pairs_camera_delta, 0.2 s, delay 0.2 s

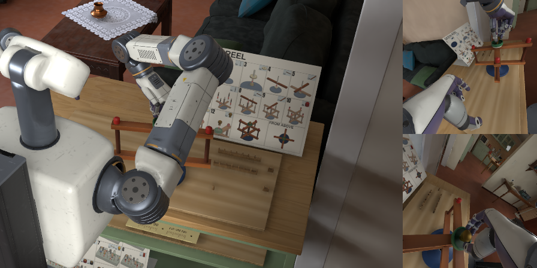R -111 -52 1577, -5 77 64, 82 40 -41, 23, tips 11 26 124, 22 68 125, 5 61 123, -10 42 56, -22 41 51. L -415 -106 1657, 11 92 37, -88 26 -40, 46, tips 15 -5 125, 15 -89 126, 6 -43 74, -10 -40 66, -21 -39 59. Base. Camera 1928, 6 -77 -64

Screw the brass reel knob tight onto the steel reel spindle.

R: position x=+2 y=-1 z=+2 rotation rx=+0.1 ry=+0.0 rz=-0.1 grip=+22 thumb thumb_x=+4 thumb_y=-10 thumb_z=+1 index index_x=+0 index_y=+8 index_z=+0 middle middle_x=+1 middle_y=+16 middle_z=+2 ring ring_x=+0 ring_y=-2 ring_z=+8 little little_x=+1 little_y=-2 little_z=+6 | L: position x=+0 y=+0 z=+1 grip=-1 thumb thumb_x=+0 thumb_y=+0 thumb_z=+0 index index_x=+0 index_y=+0 index_z=+0 middle middle_x=+0 middle_y=+0 middle_z=+0 ring ring_x=+0 ring_y=+0 ring_z=+0 little little_x=+0 little_y=+0 little_z=+0 | base forward=+0 left=+0 turn_left=+0.0
